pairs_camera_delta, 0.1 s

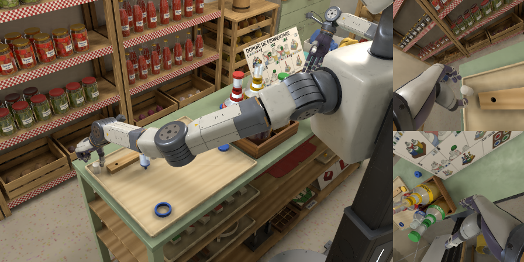R 487 -300 1541, -48 76 -44, -2 50 87, 96, tips 15 -12 123, 21 106 124, 4 106 125, -13 107 122, -28 104 102. L -383 112 1332, 0 80 60, 88 28 -37, 53, tips 15 -13 124, 24 -80 125, 6 -80 125, -10 -40 66, -21 -39 59. Base. Camera 963, 0 -80 -61

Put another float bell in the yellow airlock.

R: position x=+0 y=+0 z=+0 | L: position x=-2 y=+9 z=+8 rotation rx=-0.1 ry=-0.1 rz=+0.0 grip=-1 thumb thumb_x=+0 thumb_y=+0 thumb_z=+0 index index_x=+0 index_y=-1 index_z=+0 middle middle_x=+0 middle_y=-1 middle_z=+0 ring ring_x=+0 ring_y=+0 ring_z=+0 little little_x=+0 little_y=+0 little_z=-1 | base forward=+0 left=+0 turn_left=+0.0
